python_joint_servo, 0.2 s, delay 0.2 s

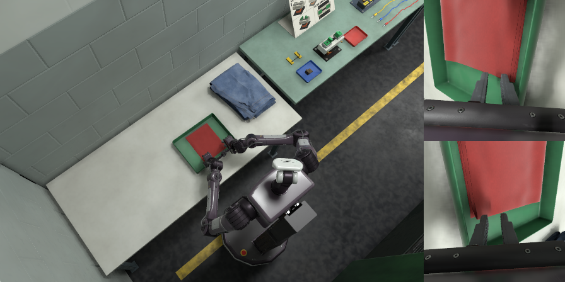R joints 30 36 -62 99 -25 -59 -2, 526 -86 61, 57 7 -82, 82 1 58, 20. L joints 11 24 -44 99 -3 -63 -39, 523 71 56, 57 -7 -82, -82 1 -57, 20. Torso joints 816. Base. Camera -49 501 2206, 28 -23 -93, -62 -78 1
right.servo_j([0.520, 0.624, -1.079, 1.736, -0.429, -1.024, -0.028])
right.gripper.move(0.020)
left.servo_j([0.193, 0.412, -0.771, 1.731, -0.051, -1.098, -0.681])
left.gripper.move(0.020)
torso.move(0.816)
base.move(0.000, 0.000, 0.000)

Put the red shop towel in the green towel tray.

right.servo_j([0.500, 0.636, -1.048, 1.788, -0.470, -1.056, -0.005])
right.gripper.move(0.024)
left.servo_j([0.179, 0.422, -0.759, 1.783, -0.061, -1.135, -0.678])
left.gripper.move(0.024)
